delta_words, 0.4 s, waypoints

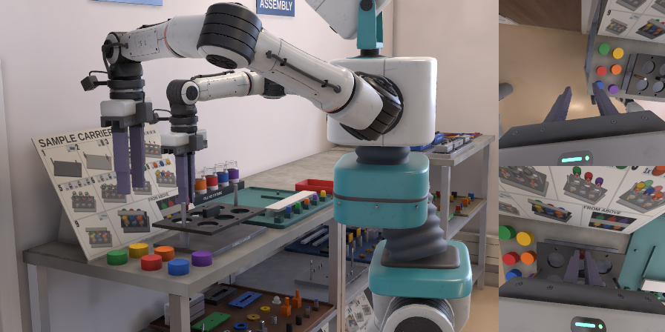R -159 351 1567, 0 100 0, 51 0 86, 12. L -232 249 1240, 0 100 0, 27 0 96, 53. Base. Camera 446, 0 17 99, 100 2 0

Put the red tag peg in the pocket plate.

R down 3 tipaway 0 close 12 L right 0 tipaway 0 B500500500
